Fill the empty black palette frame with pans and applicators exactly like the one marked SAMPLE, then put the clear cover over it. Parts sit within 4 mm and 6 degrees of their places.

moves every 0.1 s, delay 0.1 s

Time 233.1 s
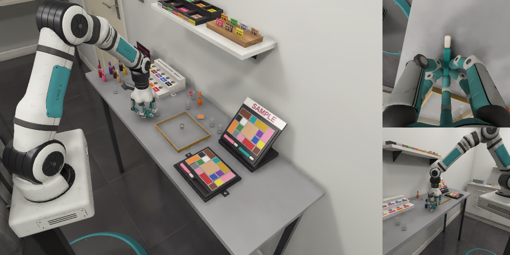C542 R448699493500600500598500518016t500481646i519496645m508508647r490514645l489495646e418569420

R507476486500489500500
R514480476500480500500m492495496r503496498l505506497
R521485466500472500500
R526488460499466500500
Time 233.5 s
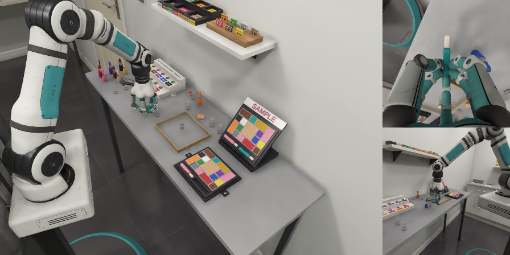C542 R452690485500600501592500539016t500481646i519495645m508509647r490514645l488495646e417563411

R526493457499464500500
R524496456500464500500i496496499m491496495
R524498456500464500500
R525498457499464499500
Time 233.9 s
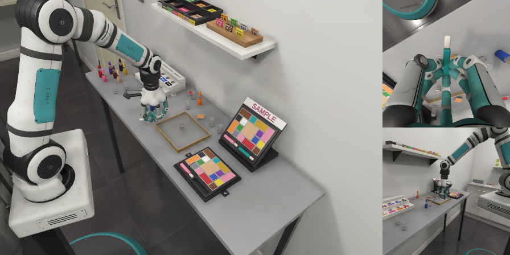C542 R464687467500600501558500581016t500481646i519495645m508509647r490514645l488495646e419559401

R525498456499464499500
R525498455500464500500l504507497
R525499455500464500500
R526500455499464499500
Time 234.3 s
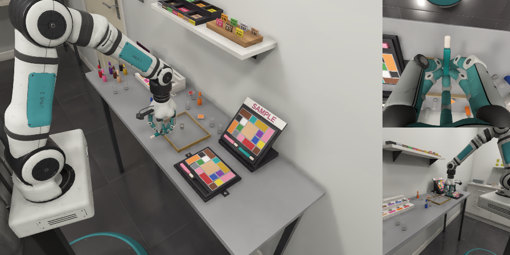C542 R475687447499600501507499600016t500481646i519495645m508509647r490514645l488495646e421557393

R526502455499464499500
R525503455499463499500
R526503455499463499500
R527504456499464500500
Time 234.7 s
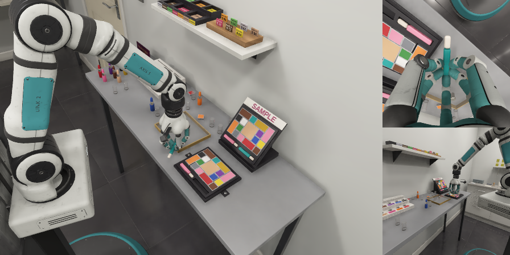C542 R487688428500600500453500588016t500481646i519495645m508509647r490514645l488496646e424557387

R527507457500464500500
R526509458500465499500
R522511462499469499500
R517511469499474499500
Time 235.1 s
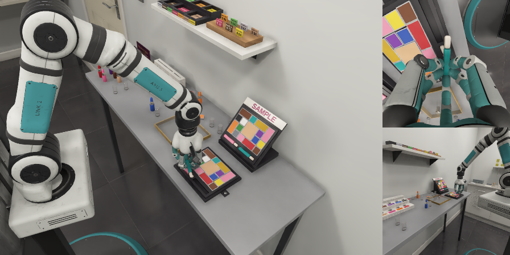C542 R499692410500600501415499552016t500481646i519495645m508509647r490514645l488496646e431559383

R512508478500482499500
R507504486500490499500
R503502493499495500500
hold
